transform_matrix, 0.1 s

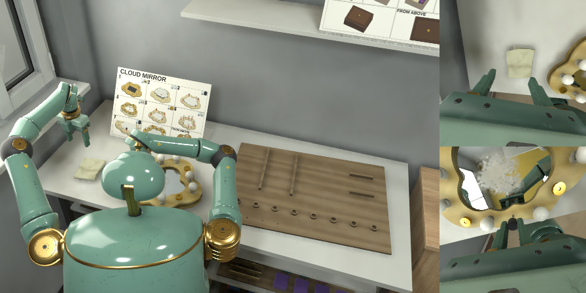R 463 7 91, 0 -1 -100, -42 -91 1, 21. L 675 269 141, 0 -1 -100, -46 -89 0, 70. Base. Camera -585 -162 1163, 76 -7 -65, -7 -100 2
right matrix: 0.909 -0.416 -0.002 0.463 -0.416 -0.909 -0.006 0.007 0.001 0.007 -1.000 0.091; gripper: 0.021
left matrix: 0.886 -0.463 0.001 0.675 -0.463 -0.886 -0.006 0.269 0.003 0.005 -1.000 0.141; gripper: 0.070
base: 0.000 0.000 0.000

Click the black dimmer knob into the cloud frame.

right matrix: 0.909 -0.416 -0.002 0.462 -0.416 -0.909 -0.006 0.006 0.000 0.007 -1.000 0.089; gripper: 0.014
left matrix: 0.886 -0.463 0.001 0.674 -0.463 -0.886 -0.006 0.269 0.003 0.005 -1.000 0.141
